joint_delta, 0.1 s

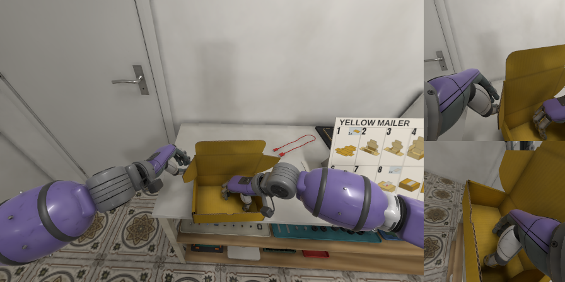R joints 81 44 -85 104 59 -40 5, 458 -54 777, -2 1 -100, 53 85 0, 56, tips 15 11 125, 21 81 125, 4 82 125, -12 83 122. L joints 48 57 -44 131 12 -46 82, 488 110 922, 32 -50 -81, -94 -6 -34, 10, tips 13 -33 125, 21 -58 125, 4 -58 125, -13 -58 121. Torso joints 424. Base. Camera 171 7 1313, 75 6 -66, 8 -100 0

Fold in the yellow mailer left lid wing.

R492498495487501510493502t501502500i500501501m499508502r500500500 L479400475510316412483503t502503501i500500500m500500500r500500500 B500500500
